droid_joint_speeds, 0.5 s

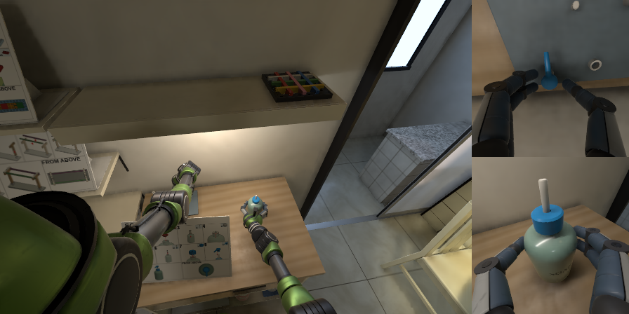R joints -34 19 42 130 -22 -35, 641 129 90, 94 16 -31, 17 -99 1, 69, tips 0 -44 145, 12 42 146, -12 43 146. L joints 24 40 27 -46 -65 -72, 601 534 49, 10 6 -99, -34 94 2, 37, tips 0 27 145, 12 -27 147, -12 -26 146. Torso joints 761. Base. Camera 111 32 970, 66 25 -71, 36 -93 0

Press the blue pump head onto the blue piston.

[0.00, 0.00, 0.00, 0.00, 0.00, 0.00, 0.57, 0.000, 0.000, 0.000, 0.000, 0.000, 0.000, 0.000, 0.000, 0.000, 0.00, 0.00, 0.00, 0.00, 0.00, 0.00, 0.97, 0.000, -0.034, -0.008, 0.000, 0.034, -0.007, 0.000, 0.030, -0.005, 0.000, 0.000, 0.000, 0.000]
